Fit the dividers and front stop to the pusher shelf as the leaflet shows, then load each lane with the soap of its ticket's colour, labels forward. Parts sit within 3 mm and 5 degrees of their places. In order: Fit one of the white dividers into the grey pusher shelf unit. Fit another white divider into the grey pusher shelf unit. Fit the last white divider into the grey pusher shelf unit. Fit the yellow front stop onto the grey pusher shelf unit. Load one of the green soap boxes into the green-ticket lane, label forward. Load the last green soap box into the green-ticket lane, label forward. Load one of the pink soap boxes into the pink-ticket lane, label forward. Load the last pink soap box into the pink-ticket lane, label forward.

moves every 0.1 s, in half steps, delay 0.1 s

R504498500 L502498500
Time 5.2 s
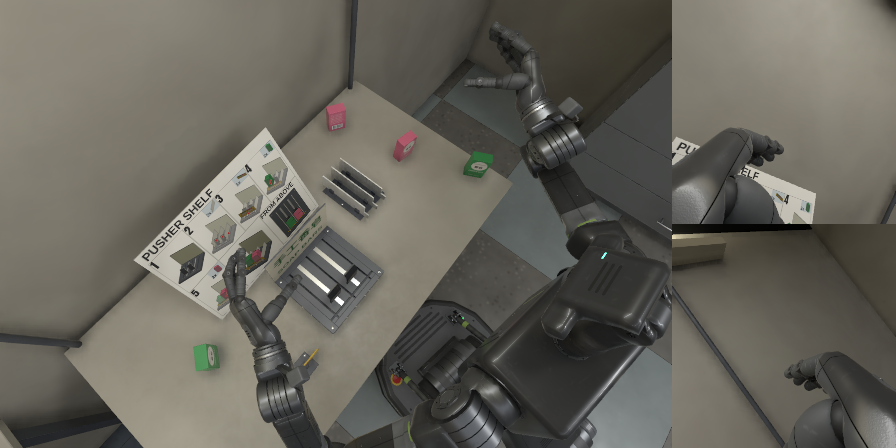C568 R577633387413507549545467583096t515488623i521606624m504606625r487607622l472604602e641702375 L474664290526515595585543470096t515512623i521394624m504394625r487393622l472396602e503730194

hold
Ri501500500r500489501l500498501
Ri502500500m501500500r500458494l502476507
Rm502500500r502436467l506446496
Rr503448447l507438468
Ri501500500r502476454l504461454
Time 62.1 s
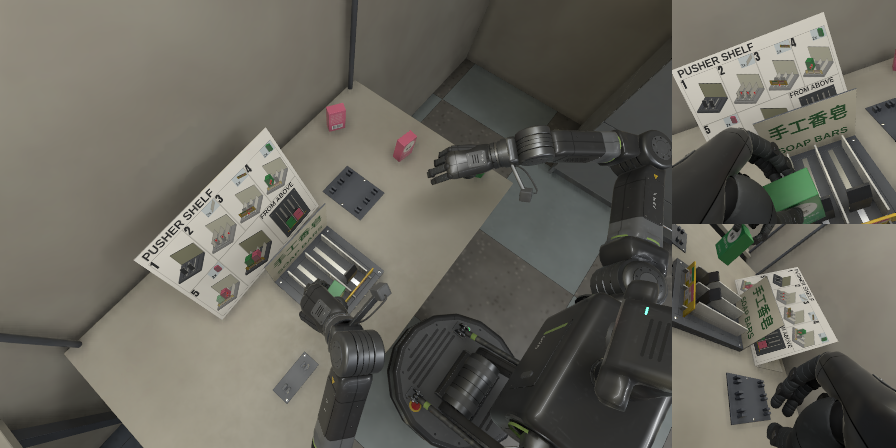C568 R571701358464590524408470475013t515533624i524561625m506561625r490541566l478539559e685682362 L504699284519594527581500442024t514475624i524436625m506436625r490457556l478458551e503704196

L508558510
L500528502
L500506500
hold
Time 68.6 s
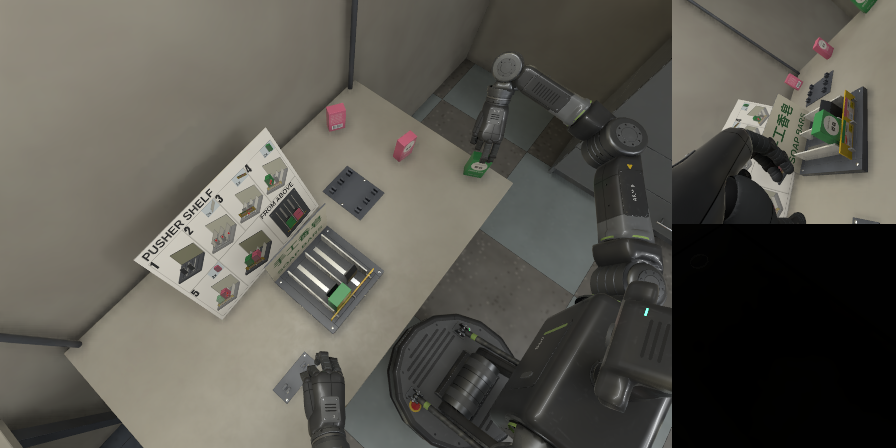C568 R613717390514599495467500406050t515514625i524579626m506580625r490541566l478539559e666677366 L497701242471590531489530405039t515481624i524426625m506426625r490460566l479461560e538668134

R502498500496542500500
R502496502498544500500
R502496502498544500500
R502496500498544498500
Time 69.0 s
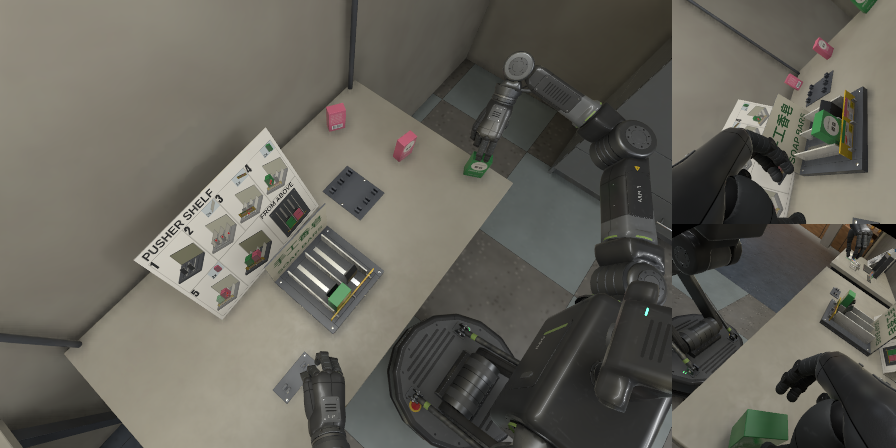C568 R613717390513599490443499418050t515514625i524579626m506580625r490541566l478539559e671678365 L497701242471590531489530405039t515481624i524426625m506426625r490460566l479461560e538668134

R502496500496542498500
R502496500496542500500e542498488
R502496500498542500500
R502498500498544500500
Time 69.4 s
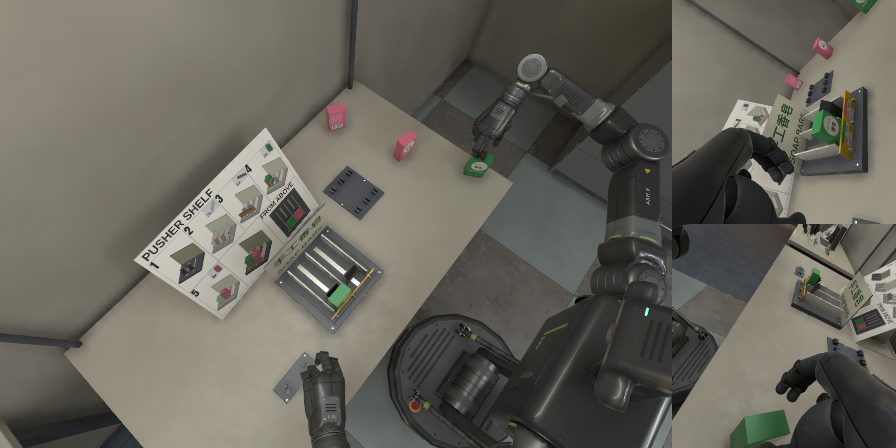C568 R613716390510598484422498437050t515514625i524579626m506580625r490541566l478539559e678678364 L497701242471590531489530405039t515481624i524426625m506426625r490460566l479461560e538668134

R502498500498544498500
R502496500498544498500
R502496500498542498500
R502496500498542500500
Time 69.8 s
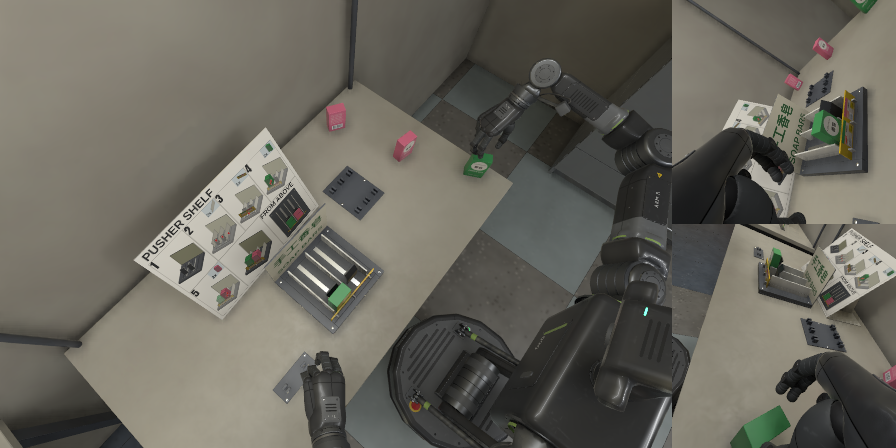C568 R613716390506598481407499462050t515514625i524579626m506580625r490541566l478539559e686679361 L497701242471590531489530405039t515481624i524426625m506426625r490460566l479461560e538668134

R502498500498542500500
R502496500498544500500
R502496500496544498500
R502496500496544498500
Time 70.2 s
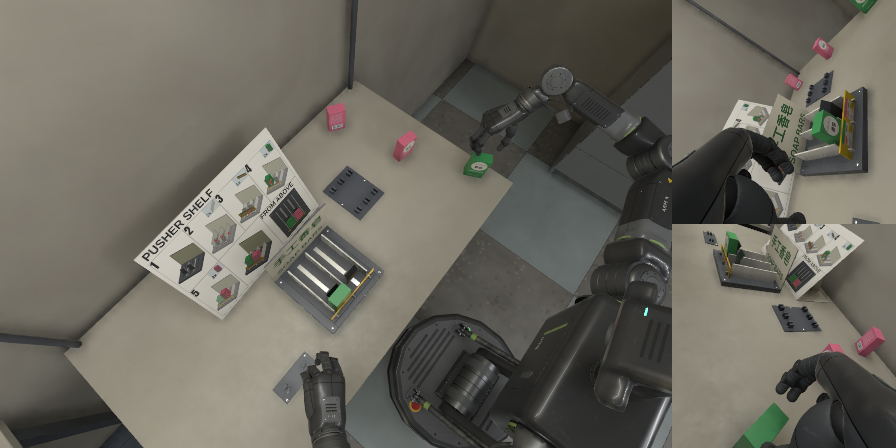C568 R613716390501598478401499489050t515514625i524579626m506580625r490541566l478539559e694681358 L497701242471590531489530405039t515481624i524426625m506426625r490460566l479461560e538668134

R502498500498542498500
R502498500498542500500
R502498500498544500500
R502498500498544500500
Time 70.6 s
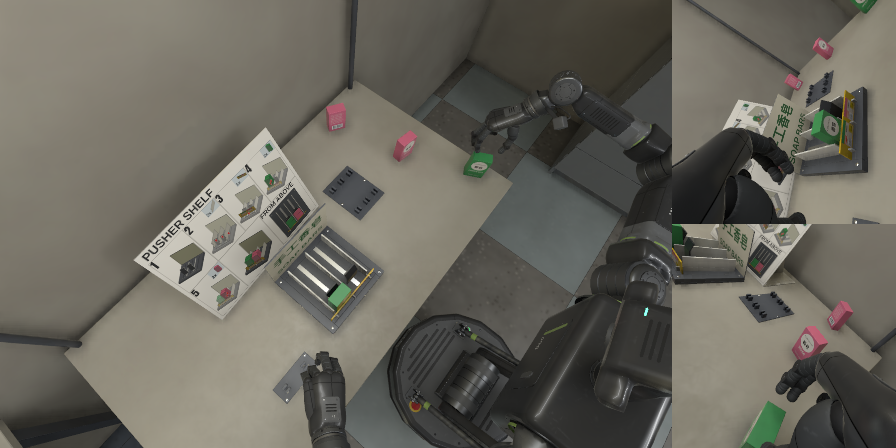C568 R614716390495597477402500517050t515514625i524579626m506580625r490541566l478539559e700682354 L497701242471590531489530405039t515481624i524426625m506426625r490460566l479461560e538668134

R502498500498542502500
R502498500498542502500
R502498498498544504500
R502496498500544502500
